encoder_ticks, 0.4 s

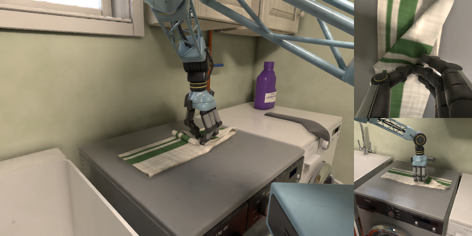R joints -76 58 -68 104 57 59 114, 644 316 34, 7 -8 -99, -60 -80 2, 2, tips 0 -12 173, 30 25 178, 0 13 174, -30 26 178. Torso joints 450. Camera -134 364 326, 96 5 -28, 5 -100 0
1185,2708,1275,3229,2694,2720,3346,2,0,-12,173,30,25,178,0,13,174,-30,26,178,450

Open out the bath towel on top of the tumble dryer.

1186,2703,1274,3230,2690,2721,3340,0,0,-3,171,30,25,178,0,8,172,-30,25,178,450
